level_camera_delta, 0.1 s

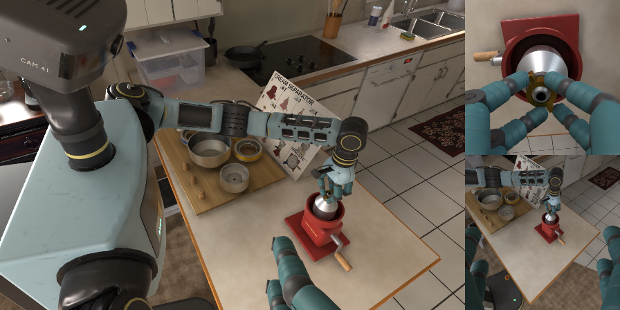R 98 203 73, 23 53 82, 97 -4 -25, 112, tips 19 -66 131, 19 66 131, -19 66 131, -19 -66 131. L 288 647 518, 0 100 0, -35 0 94, 12, tips 19 9 129, 19 -20 132, -19 -2 126, -19 18 132. Base. Camera 864, 0 69 72, 100 0 0

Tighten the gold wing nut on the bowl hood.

R500500499500500500500 L499501498500530500488t499499500i500512496m500491504r500489496 B500500500
